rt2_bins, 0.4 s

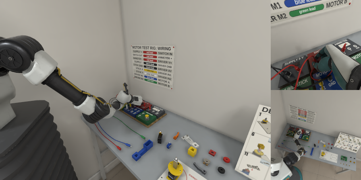R 478 -599 53, 70 -2 -71, -6 -100 -3, 0, tips 16 39 124, 17 57 125, 7 45 63, -10 43 56, -22 42 51. Base. Camera -463 -476 580, 91 -11 -41, -15 -99 -7

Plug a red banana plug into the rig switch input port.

0 128 128 125 128 128 128 255 128 128 128 128 128 128 128 128 128 128 128 128 128 128 128 128 128 128
